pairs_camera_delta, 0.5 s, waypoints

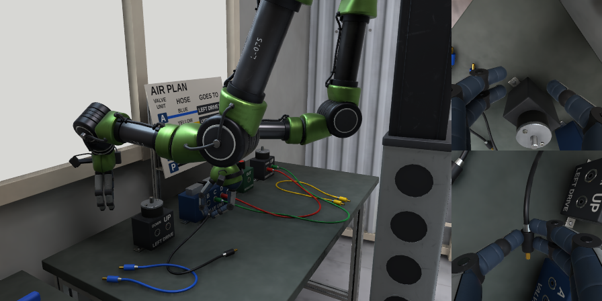R -43 174 1040, -39 91 16, -91 -41 5, 6, tips 0 -12 144, 12 11 146, -12 13 147. L -316 133 987, 1 97 26, -15 -25 96, 45, tips 0 32 146, 12 -30 147, -12 -30 147. Base. Camera 516, -2 -97 -25

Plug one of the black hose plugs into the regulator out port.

R: position x=+98 y=-53 z=+162 rotation rx=+20.9 ry=-29.6 rz=-12.1 grip=-6 thumb thumb_x=+0 thumb_y=+22 thumb_z=-12 index index_x=+0 index_y=-19 index_z=-9 middle middle_x=+0 middle_y=-20 middle_z=-10 | L: position x=+0 y=+0 z=+0 rotation rx=+0.0 ry=+0.0 rz=+0.1 grip=+1 thumb thumb_x=+0 thumb_y=+0 thumb_z=+0 index index_x=+0 index_y=+0 index_z=+0 middle middle_x=+0 middle_y=+0 middle_z=+0 | base forward=+0 left=+0 turn_left=+0.0
